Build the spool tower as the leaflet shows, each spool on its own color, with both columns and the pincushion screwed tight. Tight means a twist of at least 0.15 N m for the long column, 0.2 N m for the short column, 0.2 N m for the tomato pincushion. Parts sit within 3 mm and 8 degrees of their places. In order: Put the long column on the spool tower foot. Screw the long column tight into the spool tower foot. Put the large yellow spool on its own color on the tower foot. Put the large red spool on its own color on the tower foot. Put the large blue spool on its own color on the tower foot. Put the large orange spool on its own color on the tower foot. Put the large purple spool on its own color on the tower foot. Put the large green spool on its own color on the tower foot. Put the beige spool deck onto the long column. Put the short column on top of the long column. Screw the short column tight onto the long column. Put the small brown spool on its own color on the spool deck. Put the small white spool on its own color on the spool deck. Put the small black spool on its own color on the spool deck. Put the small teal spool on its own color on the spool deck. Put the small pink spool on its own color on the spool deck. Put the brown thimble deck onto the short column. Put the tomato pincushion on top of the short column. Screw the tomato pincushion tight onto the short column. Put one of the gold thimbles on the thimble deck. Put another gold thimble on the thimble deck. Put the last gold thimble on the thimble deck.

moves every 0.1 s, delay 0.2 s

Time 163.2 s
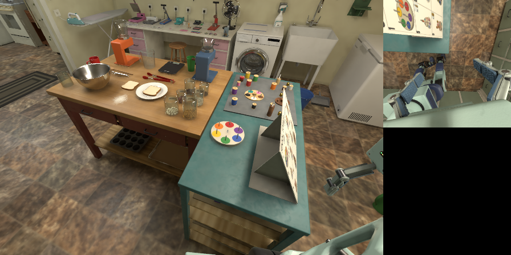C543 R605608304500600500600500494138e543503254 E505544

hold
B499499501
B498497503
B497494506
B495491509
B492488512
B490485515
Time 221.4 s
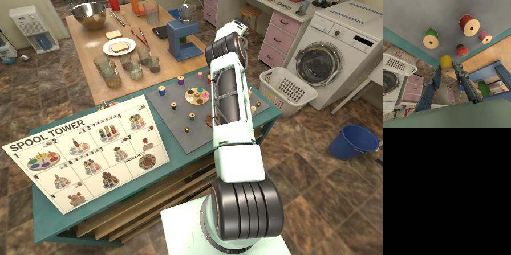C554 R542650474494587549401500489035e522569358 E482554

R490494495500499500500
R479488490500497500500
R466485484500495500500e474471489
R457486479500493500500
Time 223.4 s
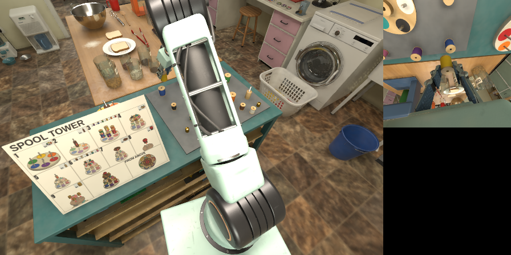C554 R458640431464587534432501426034e492533332 E482554

R452498477500487500500
R451500477500487500500
R451501477500487500500
R450500476500487501500
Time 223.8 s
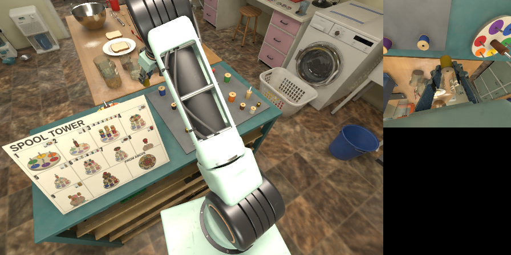C554 R439639421459587527446500416034e487534329 E482554

R451499476500488501500
R453498476500489500500
R453499475500490500500
R453501475500491501500
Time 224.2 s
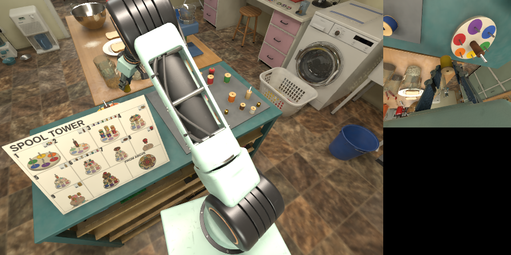C554 R418639410454587518463500407034e480536327 E482554

R454505476500493501500
R456508478500495501500
R467514484500497500500
R479519491
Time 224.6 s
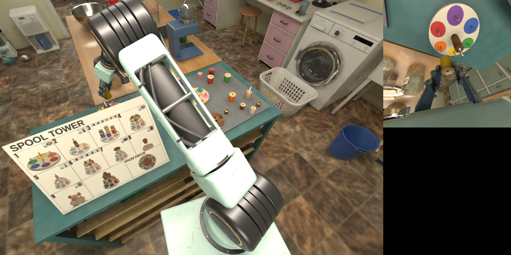C554 R397640399452587512476500403034e472540324 E482554

R490517497
R496512500
R499505500
R500502500
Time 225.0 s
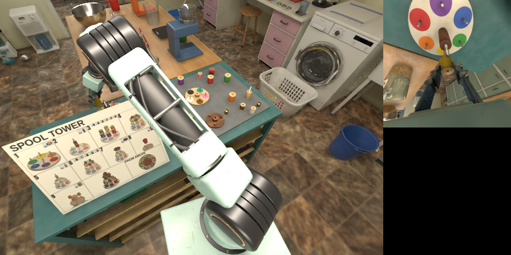C554 R387647394452587510478500402034e466546323 E482554

hold
hold
R501503500
R501506501
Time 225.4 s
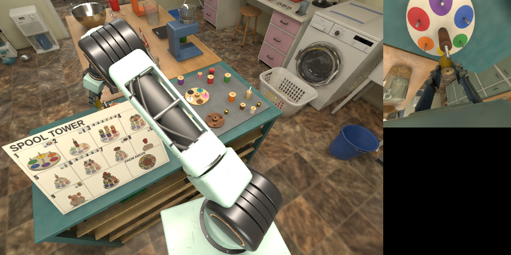C554 R387649394452587511478500402034e466547323 E482554

R501509501
R500509500
hold
R501501500
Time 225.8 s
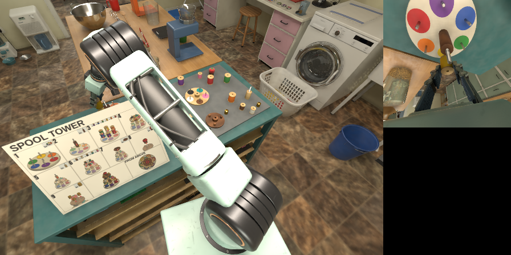C554 R387652394452587510478500402034e466549324 E482554

R501500500
hold
R500502500500500500504
R500508500
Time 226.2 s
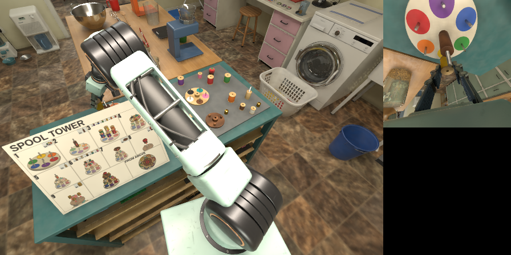C554 R387652394451587511478500402034e466549325 E482554

R500515500
R500518500
R500515500
R500509499
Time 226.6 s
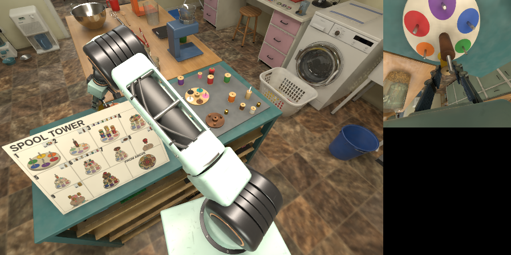C554 R387658394451587511478500402034e465552326 E482554

R500503499500500500504
hold
R500501500
hold
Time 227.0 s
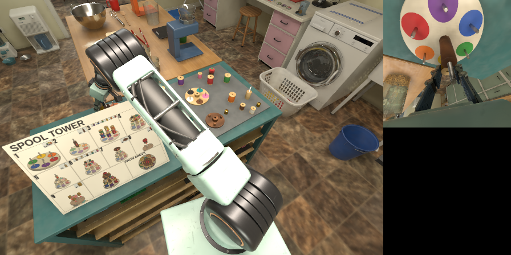C554 R387660394451587511478500402033e465553327 E482554

hold
R500500500500500500515
R500498500500500500511
R500491500
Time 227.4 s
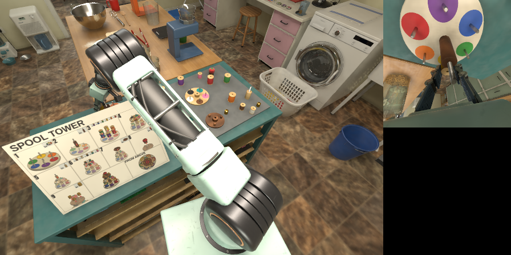C554 R387660394451587511478500402033e465553327 E482554

R500483501
R500477500
R501472501500499500506
R506465502500498499500
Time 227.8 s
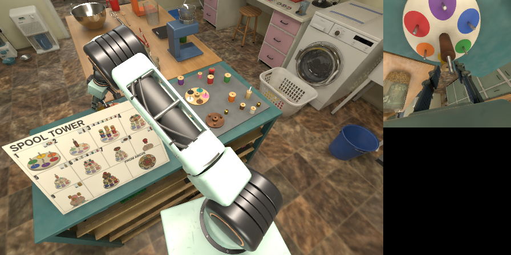C554 R387655394451587511478500402044e466551326 E482554

R514460505499497498500
R526461507499495496500
R537469509499492495500
R545480510499489493500
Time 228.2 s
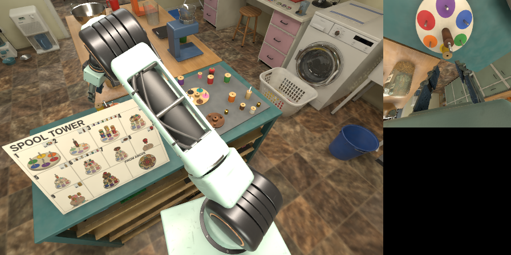C554 R393637396454588508483500401050e470541323 E482554

R549490511498487492500
R551497512499485491500
R551501511500485491500
R551504511500485490500
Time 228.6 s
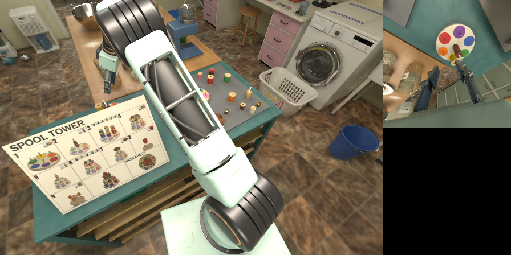C554 R411631401462592501499500400050e476538326 E482554

R552506512500484490500
R552508513501485490500
R552509514502485490500
R550508517503485491500e506508509
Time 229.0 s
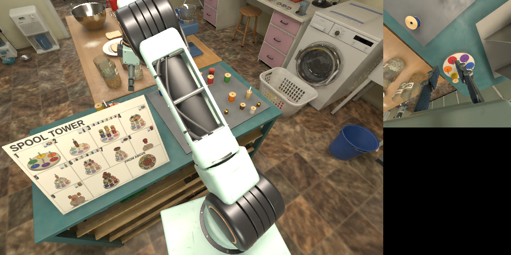C554 R434633406476597494522500403050e482540331 E482554

R549507519503485491500
R549507520504485491500
R548507521504485491500
R548508521505485491500
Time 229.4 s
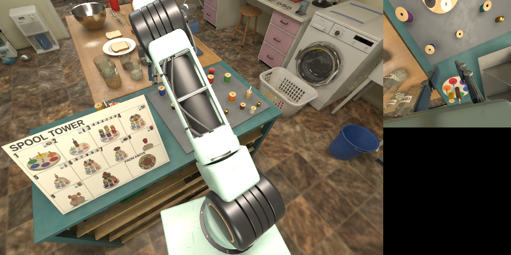C554 R456636414490599495544500410050e485543336 E482554

R547509523505485492500
R545508523505485493500
R545507525506485492500
R545507526507485493500
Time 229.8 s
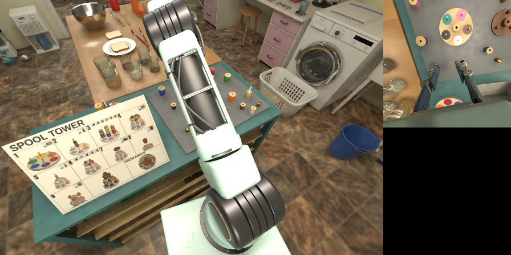C554 R477640425503600501564499423050e490545340 E482554

R545507527508485494500
R545508528508486494500
R542508527507487494500
R543508527506488495500
